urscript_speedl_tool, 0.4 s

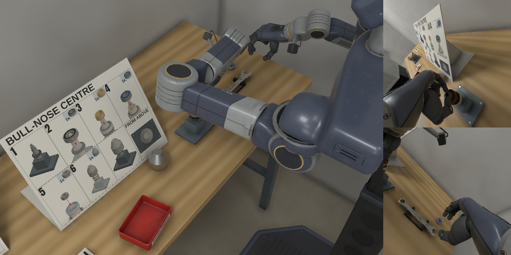R 224 925 1157, -20 96 19, -86 -27 44, 33, tips 15 23 125, 24 71 126, 6 70 125, -10 40 66, -21 40 59. L 11 959 953, -1 100 0, 88 0 47, 4, tips 16 -33 107, 19 -60 109, 7 -45 63, -10 -43 56, -22 -42 51. Base. Camera 1077, 0 75 67, 100 0 0

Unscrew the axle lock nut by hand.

speedl(in_tool([-0.001, 0.000, 0.000, 0.00, 0.00, 0.00]), a=5) # right
rq_move(167) # right
set_thumb([0.000, 0.000, 0.000]) # right
set_index([0.000, 0.000, 0.000]) # right
set_middle([0.000, 0.000, 0.000]) # right
set_ring([0.000, 0.000, 0.000]) # right
set_little([0.000, 0.000, 0.000]) # right
speedl(in_tool([0.000, 0.005, 0.000, -0.01, -0.01, -0.99]), a=5) # left
rq_move(255) # left
set_thumb([0.003, 0.000, 0.000]) # left
set_index([0.000, 0.000, 0.000]) # left
set_middle([0.000, 0.000, 0.000]) # left
set_ring([0.000, 0.000, 0.000]) # left
set_little([0.000, 0.000, 0.000]) # left
set_base([0.000, 0.000, 0.000])
